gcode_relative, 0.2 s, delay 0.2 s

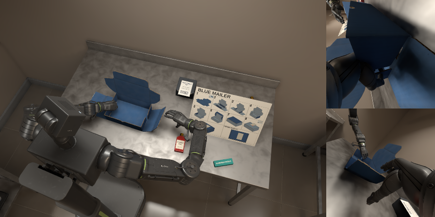R 484 -286 125, 14 55 -83, 21 80 56, 81, tips 13 -10 103, 18 88 105, 3 90 105, -11 90 102, -23 86 87. L 505 120 29, 74 16 -66, -21 98 1, 0, tips 8 -28 92, 17 -38 88, 5 -38 53, -9 -36 47, -19 -36 42. Base. Camera -162 -494 1444, 46 19 -87, 37 -93 0

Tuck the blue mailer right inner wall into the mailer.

T1 G91 G1 X-0.3 Y1.3 Z-18.4 A0.0 B0.0 C0.0 S70.1
T1 M100 (middle) 0.0 -1.8 0.0
T1 M100 (ring) 0.0 -2.1 0.1
